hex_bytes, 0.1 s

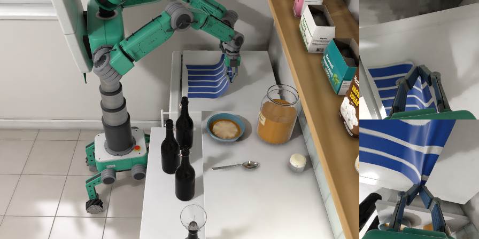R 254 1149 1460, 0 98 -18, 100 0 2, 3. L 249 1152 1727, -1 98 19, 100 0 3, 2. Base. Camera 1324, 0 70 71, 100 0 0

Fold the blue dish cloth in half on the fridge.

8057FC803800800800F57800800800800800800FFF800800800
